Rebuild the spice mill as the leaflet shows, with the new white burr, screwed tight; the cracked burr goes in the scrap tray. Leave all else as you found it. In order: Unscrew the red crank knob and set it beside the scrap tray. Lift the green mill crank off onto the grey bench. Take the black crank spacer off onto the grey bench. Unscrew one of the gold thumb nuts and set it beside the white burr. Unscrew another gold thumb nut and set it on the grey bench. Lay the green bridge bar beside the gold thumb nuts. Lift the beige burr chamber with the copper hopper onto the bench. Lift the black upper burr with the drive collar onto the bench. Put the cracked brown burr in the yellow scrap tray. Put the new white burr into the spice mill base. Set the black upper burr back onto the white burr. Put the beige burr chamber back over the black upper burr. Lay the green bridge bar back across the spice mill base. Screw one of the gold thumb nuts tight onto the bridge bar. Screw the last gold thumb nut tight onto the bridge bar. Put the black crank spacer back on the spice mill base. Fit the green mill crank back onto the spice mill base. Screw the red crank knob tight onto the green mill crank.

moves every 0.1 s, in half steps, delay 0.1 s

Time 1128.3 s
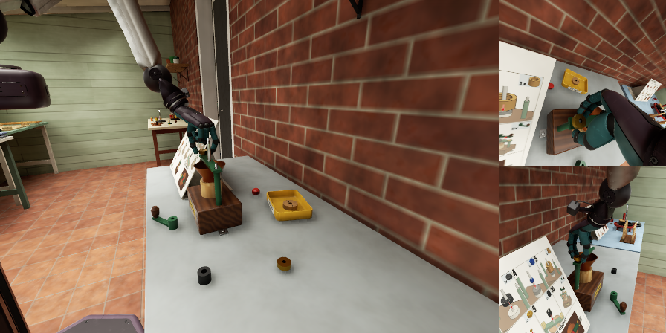C518 R461541423500600499599500484026t515526624i524567625m506566626r490540566l479539560e400409441

Rt500504499i499497499m500498498
Rt501512496i498495498m500495496r500500498l500500498
Rt502519494i498491497m500491495r500500497l501500497
hold
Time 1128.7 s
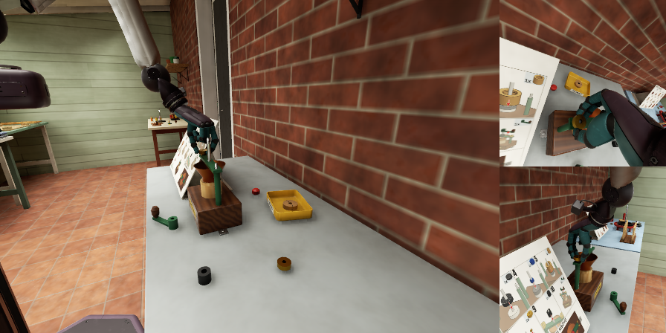C518 R461541423500600500599500488023t515527624i524565626m506564625r490540565l479539560e402408437

R498498499500514500500t503519494i499489497m500489496r500500497l501501497
R499498497499546502500r500500497
R497500497499578502500l500500498
R496500499500600500500r500500497l500500498
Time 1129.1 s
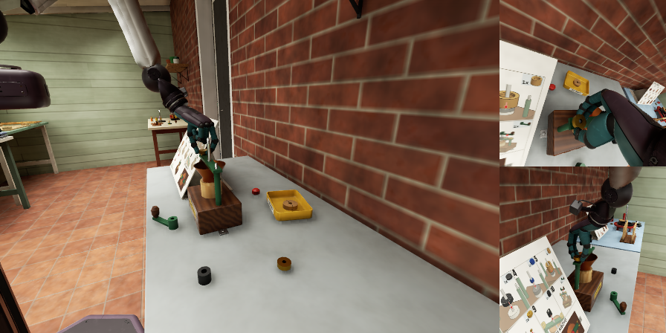C518 R461541423500600500598500480021t515528624i524565625m507563625r490540561l479540556e400409441

R499498504501612498500
R501496504501620498500t500519494m499492497r500501497l500501498e366710634
R501496504501628498500
R499498502498634499500
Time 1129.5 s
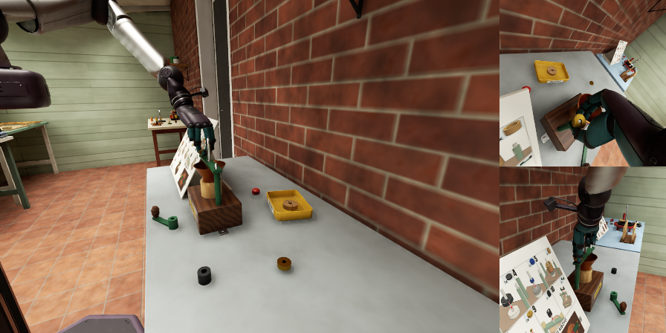C518 R461541423499600501569501428021t516528624i524565625m507563625r491540558l479540554e376435469

R500498500498638499500m499490496r499501499l500501498
R499498497497640501500
R499498497499642502500
R499498496499642502500r500501499
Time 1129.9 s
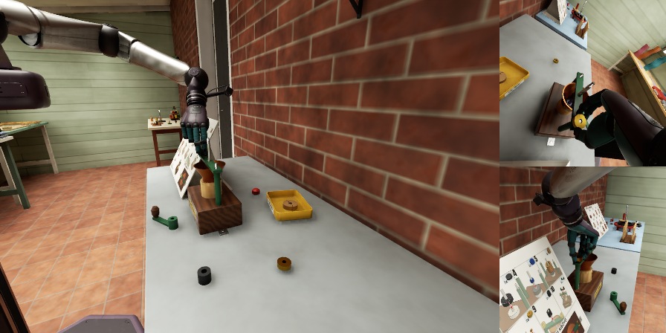C518 R461541424501600501499501400021t514529624i524565626m506564625r490542557l478541551e379456472

R499498496499642502500
R499498496501640503500
R499498496501640503500
R499498496502640501500
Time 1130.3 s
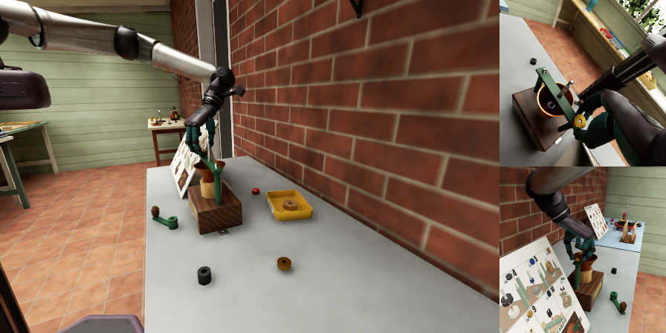C518 R461541424501600500426501432021t515529624i524565626m505563625r490542556l478541551e398458463

R497498495502640501500e584466426
R497498495504640501500e573452426
R497498495504640501500
R497498495502640501500
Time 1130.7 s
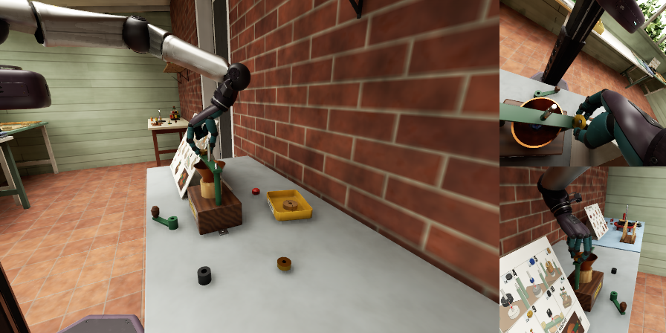C518 R462541423501600499400501505021t514528624i524564625m505562625r490542556l478541551e413454451

R497498497502640501500
R497498497502642501500
R497498497502642501500
R497498497502642501500t504520494m501492497r500501500
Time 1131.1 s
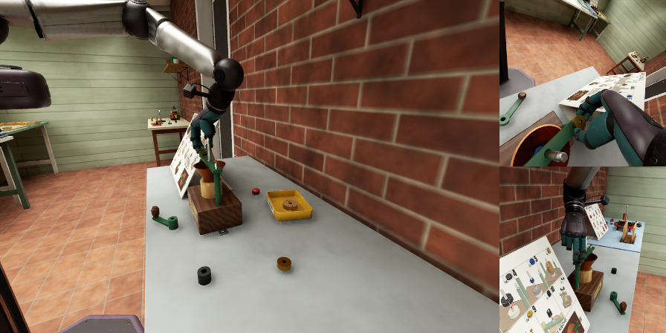C518 R462541423500600500434500575021t514528624i524564625m505562625r490542556l478541551e417446444

R497498497500640500500e470446516
R494498498500640500500
R494498498500640500500
R494498498500642500500
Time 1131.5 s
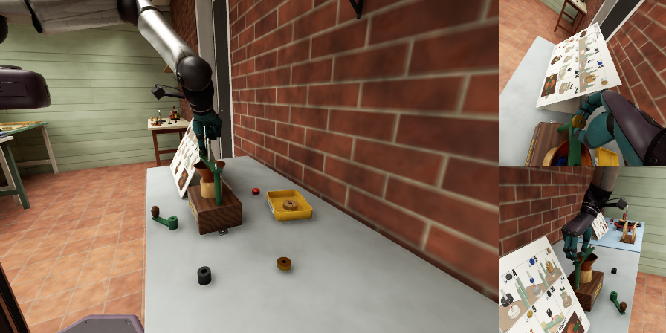C518 R462541423500600500509500600021t514527624i524564625m507562625r490543556l478541551e414437445

R494498498500642500500e422448547
R494498500498642499500
R494498500498640499500
R494498500498640499500e407456544
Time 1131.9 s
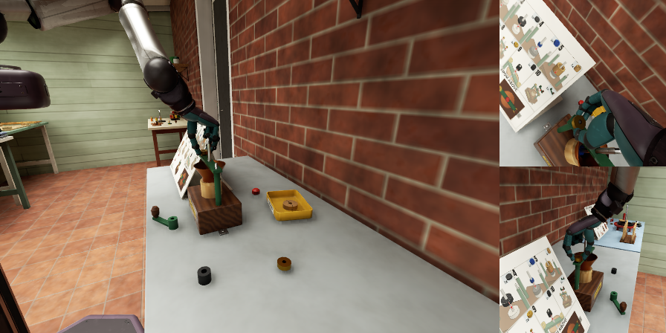C518 R462541423500600501578500562021t514527624i524563625m507562625r490543556l478541551e403428452

R494498500500640500500t506521494
R494498500500640500500
R496498501500642500500
R496498501497642501500
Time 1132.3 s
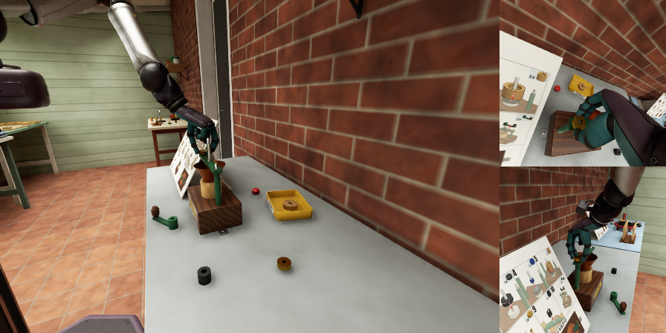C518 R462541423500600501599500487021t514527624i524563625m507562625r490543556l478541551e390421457

R497498503499640502500e503500497
R497498503499640502500
R497498501499640502500e543530490
R497498501499640502500
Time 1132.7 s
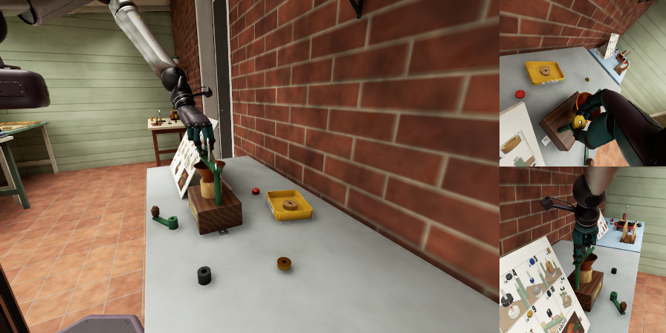C518 R461541423501600501559500419021t514527624i524563625m507562625r490543556l478541551e389420457

R499498502501640503500
R500498500501640503500
R500498500501640503500
R501500498501640503500
